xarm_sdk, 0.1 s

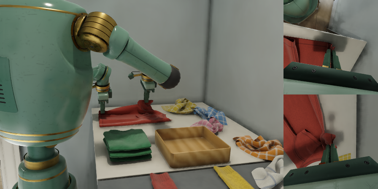R 549 -154 878, 22 19 -96, 70 65 29, 4. L 386 6 839, 22 19 -96, 71 65 29, 4. Base. Camera -595 -769 1222, 85 48 -24, 49 -87 1
right.set_servo_cartesian([548.5, -153.8, 878.1, 163.4, 0.7, 132.9])
right.set_gripper_position(28)
left.set_servo_cartesian([385.5, 6.0, 838.9, 163.3, 0.3, 132.4])
left.set_gripper_position(34)
base.move(0.0, 0.0, 0.0)

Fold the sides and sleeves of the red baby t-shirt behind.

right.set_servo_cartesian([536.3, -165.7, 875.3, 159.4, 0.7, 126.8])
right.set_gripper_position(38)
left.set_servo_cartesian([379.9, 2.1, 838.2, 159.5, 0.0, 132.3])
left.set_gripper_position(47)
base.move(0.1, 0.0, 0.0)
